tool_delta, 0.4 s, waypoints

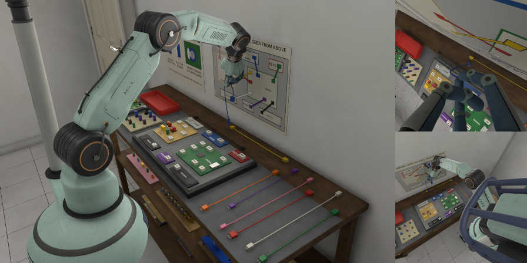R 95 506 1292, -8 87 49, 47 46 -75, 12, tips 0 28 100, 7 -1 142, -6 -1 141. Base. Camera 758, -4 49 87, 100 8 0

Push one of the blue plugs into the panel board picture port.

R500500500500500500498t500500502i489498494m511499494 B500500500
